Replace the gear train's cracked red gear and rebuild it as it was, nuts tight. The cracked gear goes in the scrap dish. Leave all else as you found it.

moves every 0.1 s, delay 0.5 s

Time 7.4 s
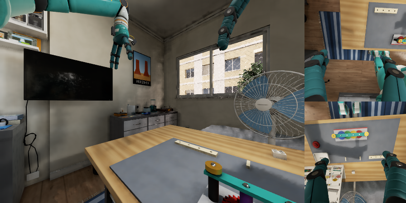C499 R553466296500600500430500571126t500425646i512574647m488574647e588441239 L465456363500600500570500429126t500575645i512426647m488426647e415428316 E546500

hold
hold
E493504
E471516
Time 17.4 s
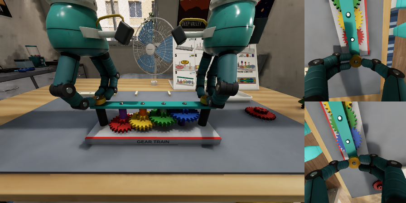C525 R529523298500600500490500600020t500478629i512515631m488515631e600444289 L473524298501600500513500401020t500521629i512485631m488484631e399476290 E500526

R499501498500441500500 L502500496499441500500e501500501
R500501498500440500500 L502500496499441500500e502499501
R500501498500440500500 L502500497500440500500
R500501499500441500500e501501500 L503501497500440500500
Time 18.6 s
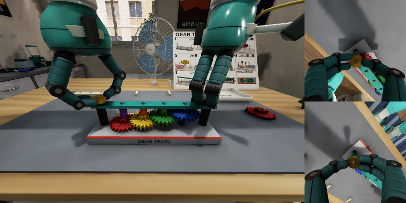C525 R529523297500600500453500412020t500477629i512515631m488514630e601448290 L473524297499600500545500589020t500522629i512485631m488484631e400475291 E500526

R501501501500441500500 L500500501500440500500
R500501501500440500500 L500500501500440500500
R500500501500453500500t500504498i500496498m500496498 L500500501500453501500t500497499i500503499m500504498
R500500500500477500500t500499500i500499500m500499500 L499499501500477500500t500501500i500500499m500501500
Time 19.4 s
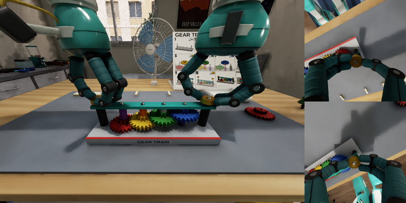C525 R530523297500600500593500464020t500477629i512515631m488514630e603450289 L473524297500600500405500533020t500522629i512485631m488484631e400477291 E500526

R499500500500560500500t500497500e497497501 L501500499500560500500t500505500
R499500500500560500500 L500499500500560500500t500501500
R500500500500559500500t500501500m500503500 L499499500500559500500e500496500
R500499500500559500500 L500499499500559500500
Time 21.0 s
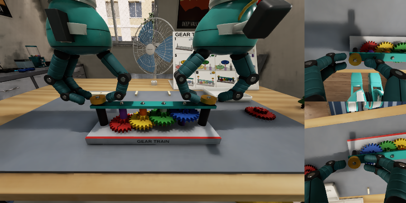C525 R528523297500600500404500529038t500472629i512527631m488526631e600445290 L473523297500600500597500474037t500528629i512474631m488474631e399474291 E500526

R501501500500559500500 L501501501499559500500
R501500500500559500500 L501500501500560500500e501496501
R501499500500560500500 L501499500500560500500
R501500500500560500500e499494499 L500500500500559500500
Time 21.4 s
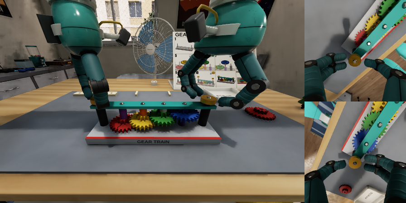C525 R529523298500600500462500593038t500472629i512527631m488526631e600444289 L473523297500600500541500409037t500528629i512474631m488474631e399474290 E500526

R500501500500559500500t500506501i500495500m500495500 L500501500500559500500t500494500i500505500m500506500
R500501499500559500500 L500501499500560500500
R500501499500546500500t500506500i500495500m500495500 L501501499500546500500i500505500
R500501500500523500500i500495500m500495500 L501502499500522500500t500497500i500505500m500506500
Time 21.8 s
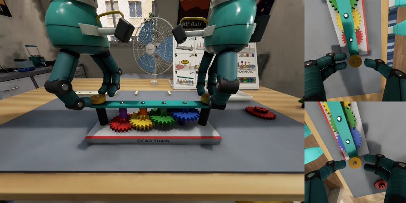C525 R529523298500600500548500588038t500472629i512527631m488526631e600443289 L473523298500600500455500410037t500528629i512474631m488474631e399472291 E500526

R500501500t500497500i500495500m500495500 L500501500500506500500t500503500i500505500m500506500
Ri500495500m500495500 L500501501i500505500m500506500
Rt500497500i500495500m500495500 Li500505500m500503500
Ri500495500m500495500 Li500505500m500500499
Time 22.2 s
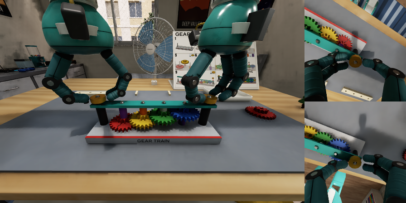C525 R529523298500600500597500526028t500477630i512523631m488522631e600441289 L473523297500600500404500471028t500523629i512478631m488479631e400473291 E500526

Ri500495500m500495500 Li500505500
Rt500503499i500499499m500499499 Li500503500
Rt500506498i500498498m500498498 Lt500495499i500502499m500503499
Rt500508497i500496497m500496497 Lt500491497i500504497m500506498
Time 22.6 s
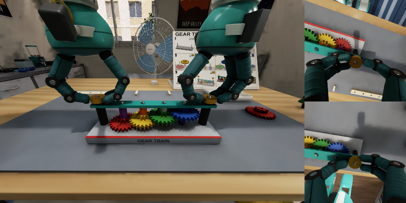C525 R529523298500600500598500521025t500474630i512517631m488517631e600442289 L474524298500600500403500476025t500525630i512483631m488484631e400473291 E500526

R499500500500487500500t500509497i500494497m500494497e498497501 L500500500500487500500t500491497i500505497m500507498
R499500501500463500500 L500500500500463500500t500494498m500505498
R499499501500447500500t500508497i500492497m500492497 L500500501500447500500t500494498m500506498
R499500501500441500500e501503501 L500500501500442500500
R498500501500440500500 L499500500500441500500t500493497i500506497m500507497
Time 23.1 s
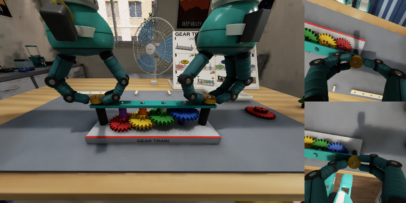C525 R529523298500600500598500521022t500477629i512516631m488515631e600442289 L474524298500600500403500476022t500524629i512486631m488484630e400473291 E500526

R498499501500441501500i500492496 L499500500500440500500t500492497m500508497e500499500
R498499501500441501500 L499500500500440500500
R498499500500440500500e500502501 L499500499500441500500
R497499500500440500500 L499500499500441500500
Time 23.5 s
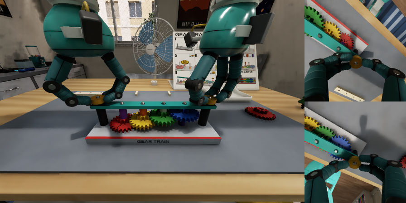C525 R529524298500600500571500570020t500478629i512515631m488515631e600442289 L474524298500600500432500427020t500522629i512486631m488485630e400474291 E500526

R497499499500440500500e500501501 L499500499500440500500
R498499499500440501500 L499500498500440500500
R498499498500441500500 L499500498500441500500
R498499498500441500500e499501501 L500500498500441500500
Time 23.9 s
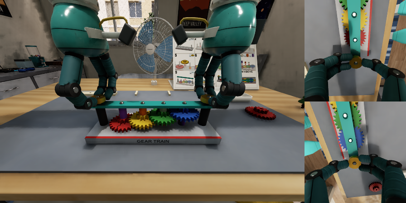C525 R529523298500600500479500598020t500478629i512515631m488515631e600444289 L473524298500600500524500403019t500521629i512486631m488484631e399474291 E500526

R499499498500440500500 L500500498500441501500
R499499498500440500500 L500500498501440501500
R500499498500441500500e500502500 L501500498501440500500e499499500
R500499498500441500500 L501500497500441500500
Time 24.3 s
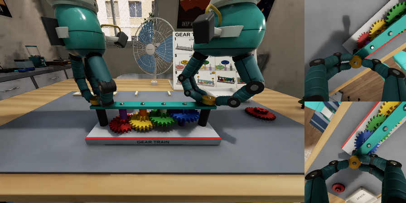C525 R529524298500600500417500555020t500478629i512515631m488514631e601446290 L473524298500600499585500448019t500521629i512486631m488484631e399475290 E500526

R501499498500440500500 L501500497500441500500
R501499498500440500500e500502500 L502500497500441500500
R501499499500441499500 L502500498500441500500
R501499499500441500500 L502500498500441500500
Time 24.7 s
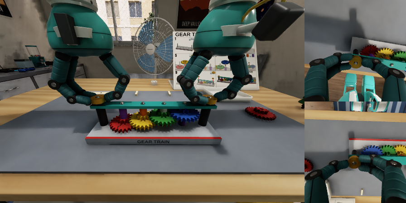C525 R529523298500600500408500460020t500478629i512515631m488514631e601447290 L473524298500600500590500543019t500521629i512486631m488485631e399475290 E500526

R501500499500440500500e500501500 L502500498500441500500
R501499500501440500500 L502500499500440500500e502499500
R501499500500440500500 L502500499500440500500
R501499501500441500500 L502500500500441501500
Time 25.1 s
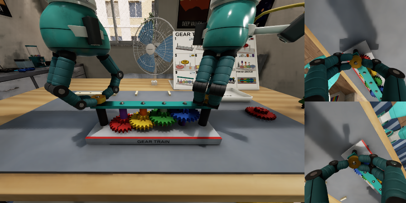C525 R529523297500600500462500407020t500478629i512515631m488514631e601447290 L473523297500600500534500594019t500522630i512487631m488485631e399476291 E500526

R501499501500441500500 L502500500500441500500
R500499501501454500500t500504498i500496498m500497498e500500500 L501500500500454500500t500496498i500502499m500504498
R500499501501477500500t500501500i500499500m500499500 L501500500500477500500t500499500i500500501m500501500
R500498500500507500500t500498500i500501500m500501500 L501499500500507500500t500502500i500498500m500499500
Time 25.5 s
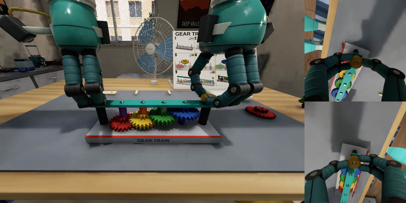C525 R529523297500600500548500412020t500478630i512515631m488514631e602448290 L473523297500600500449500586019t500522630i512487631m488485631e400476290 E500526

R500498500500536500500t500497500i500503500m500503500 L500499500500536500500t500503500i500497500m500497500
R500499500500553500500t500496499i500504499m500504499e501495499 L500499500500554500500t500503499i500496499m500496500
R499500499500559500500t500493499i500510499m500511499 L500499500500559500500t500506499i500489499m500490500
R499500499500560500500t500496500 L499500499500559500500i500489500m500491500
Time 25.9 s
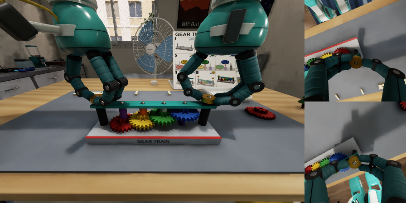C525 R529523297500600500594500467020t500478630i512515631m488514631e602449290 L473523297500600500404500529020t500522630i512487631m488485631e400477291 E500526

R499501500500559500500t500499500 L499501499500559500500t500501500
R499500500500559500500m500503500e499495500 L499500500500559500500i500496500
R499500500500560500500t500502500 L500500500500560500500
R499500500500560500500 L499500500500560500500
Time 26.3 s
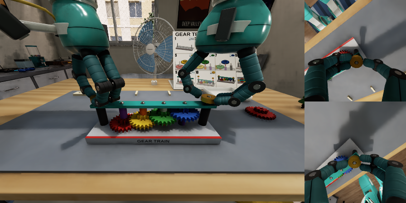C525 R529523297500600500554500416030t500473629i512520631m488519631e602448289 L474523297500600500443500582029t500527629i512482631m488480631e400477291 E500526

R499500500500559500500e499497500 L499500500500559500500e499495500
R499500500500559500500 L500499501500559500500
R499500500500559501500 L500499501500560500500
R500501501500560501500e500496499 L500500501500560500500
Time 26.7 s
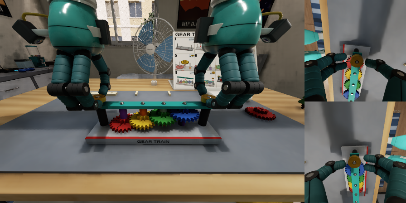C525 R529523297500600500480500402038t500471629i512526631m488527631e601447290 L473523297500600500517500599038t500529629i512474631m488474631e400476291 E500526

R501500502500560500500 L500500501500559500500
R501499501499559500500 L500500501500559500500
R501500501500559500500e501497499 L500500501500559500500
R501501501500560500500 L500500501499559500500
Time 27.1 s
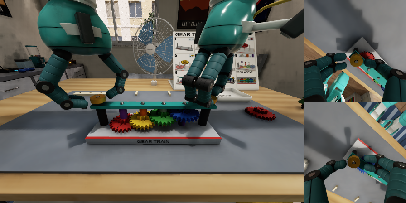C525 R528523297500600500407500464037t500472629i512526631m488527631e601446290 L473523297500600500592500539038t500528629i512473631m488474631e400475291 E500526

R500500500500560500500e497496500 L500500500499560500500
R500501499500559500500 L501501500500560499500e499498500
R500500500500559500500 L501500500500559499500
R500500500500559501500 L500499500500559500500
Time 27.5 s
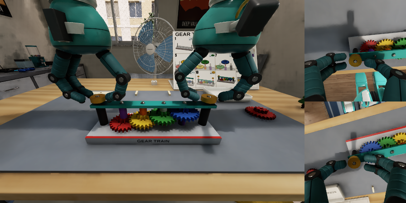C525 R529522298500600500408500539037t500472629i512526631m488527631e601445290 L473523298500600500593500464038t500528629i512473631m488474631e400474291 E500526

R501501500500559500500e500497499 L500501500500559500500
R501500500500559500500 L500500500500560500500
R500500500500560500500e499494499 L500499500500560500500
R501500499500560500500t500505500i500495500m500495500 L500500500500559500500t500493500i500505500m500506500
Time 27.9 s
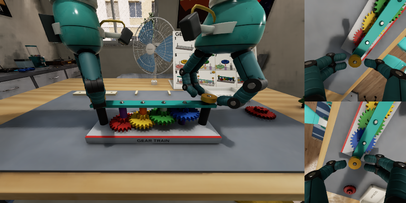C525 R529523298500600500472500596037t500472629i512526631m488527631e600443289 L473523298500600500531500405038t500528629i512473631m488474631e399473291 E500526

R501500500500559500500 L500501500500559500500
R500501500500546500500i500495500m500495500 L500501500500546500500i500505500
R500502500500523500500t500503500i500495500m500495500 L500502499500523500500i500505500m500506500
Rt500497500i500495500m500495500 Lt500503500i500505500m500506500
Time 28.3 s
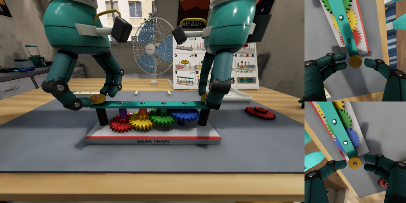C525 R529523298500600500566500575037t500472629i512526631m488527631e600441289 L473523298500600500437500423038t500528629i512473631m488474631e400473291 E500526

Ri500495500m500495500 Li500505500m500506500
Ri500495500m500495500 Li500505500m500501499
Ri500495500m500495500 Li500505500
Ri500495500m500500499 Li500505500
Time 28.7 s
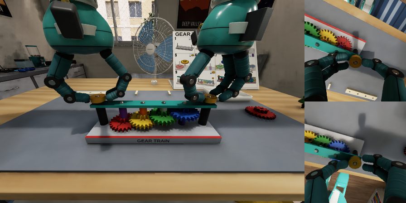C525 R529523298500600500597500522028t500477629i512522631m488522631e600441289 L473523297500600500403500474027t500522630i512478631m488479631e399473291 E500526

Rt500504500i500499499m500499499 Lt500497500i500501500m500501500
Rt500506498i500498498m500497498 Lt500494498i500502498m500504499
Rt500509497i500496497m500495498 Lt500491497i500504497m500506498
R499500500500495500500i500495497m500494497 L499500500500495500500t500494497m500505498
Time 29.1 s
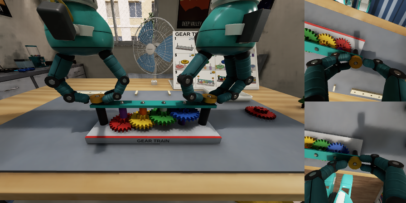C525 R529523298500600500598500521025t500474629i512516631m488517631e600441289 L473523297500600500403500476025t500525630i512484631m488483631e399474291 E500526

R499499500500473500500m500494498e499498500 L500500501500473500500t500494498i500505498m500505498e500497500
R499499500500451500500t500505499i500494498 L500500501500452500500m500506498
R499499500500442500500 L499499501500442500500
R499499500500441500500t500506498e500502501 L499500501500440500500t500493498i500505498
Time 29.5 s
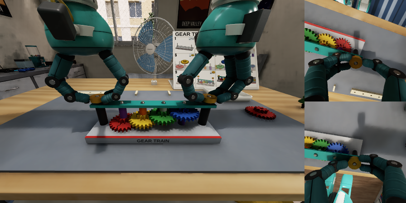C525 R529523298500600500598500521021t500478629i512515630m488516630e600441289 L473523297500600500403500476021t500522629i512485630m488484630e399474291 E500526

R499499500500441500500t500507497i500493497m500493497 L499500500500440500500t500493497i500506497m500507497
R499499500500440500500m500492496 L499500500500441500500t500492496i500507497
R499500500500440500500e500503501 L499500500500441500500
R499500500501441500500 L498500499500441500500
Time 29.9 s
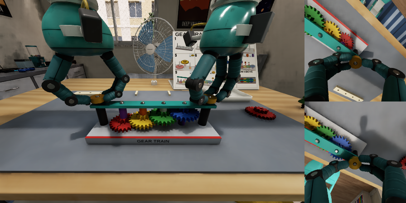C525 R529523298500600500569500572020t500478629i512515631m488516631e600442289 L473523298500600500433500426020t500522629i512485630m488484631e399473291 E500526

R499499499501441500500 L498500499500440500500
R499499499500440500500e500502501 L498500499500440500500e499499499
R499500499500440500500 L498500498500441500500
R499500499500441500500 L498500498500441500500
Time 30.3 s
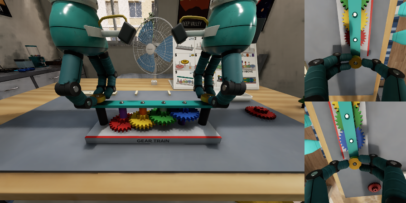C525 R529523298500600500488500599019t500479629i512514631m488515631e600443289 L473523298500600500515500401020t500522629i512485630m488484631e399474291 E500526

R499499499500441500500e498503501 L498500498500440500500
R499499499500440500500 L499500498500440500500
R499499498500440500500 L499500498500441500500
R500500498501440500500e500501500 L500500498500441500500
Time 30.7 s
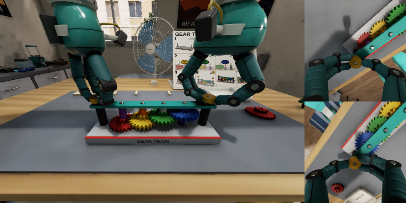C525 R529523298500600500415500553019t500478629i512514631m488515631e600445289 L473523298500600500586500449020t500522629i512485630m488484631e399475290 E500526

R500500498501441500500 L500500498500441500500
R500499499500441500500 L500499498500441500500e500499500
R500499499500440500500 L501499498500441500500
R500499499500440500500 L501500498500440500500i500505498m500507496
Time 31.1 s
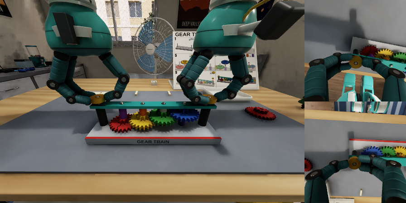C525 R529523297500600500405500468019t500478630i512514631m488515630e601447290 L473524298500600500594500535020t500522629i512486630m488485630e399476290 E500526

R500499499500441500500e500501500 L502500498500440500500
R500499500500441500500 L502500499500441500500
R500499500501440500500 L502500499500441500500
R500499500501440500500e500500500 L502500499500440500500
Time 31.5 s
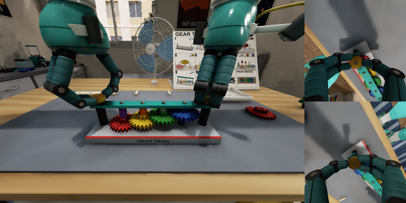C525 R529523297500600500465500406019t500478630i512514631m488515630e601447289 L473523297500600500532500595020t500522629i512486630m488485631e399476290 E500526

R500499500500441500500 L502500500500440500500
R499499500500446500500t500506497i500496498m500495498 L502500500500446500500t500494498i500503499m500505498
R499499500500467500500t500502499i500499499m500499499 L501499500500468500500t500498500i500501500m500502500
R499498500500494500500t500499500i500501500m500501500 L501499500500495500500t500501500i500499500m500499500
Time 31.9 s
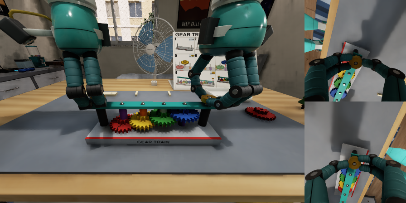C525 R529523297500600500550500413019t500478630i512514631m488515630e602449289 L473524297500600500447500585019t500522629i512486630m488485630e400478290 E500526

R499498499500525500500t500497500i500502500m500502500 L500499499500525500500t500502500i500498500m500498500e500495501
R499498499500549500500t500496500i500503500m500503500e497495500 L500499499500548500500t500503499i500496499m500496499
R499499499500558500500t500495499i500505499m500505499 L500499499500558500500t500504500i500495500m500494500
R500499499500559500500t500495500i500512499m500509500 L499500500500559500500t500507499i500489500m500491500
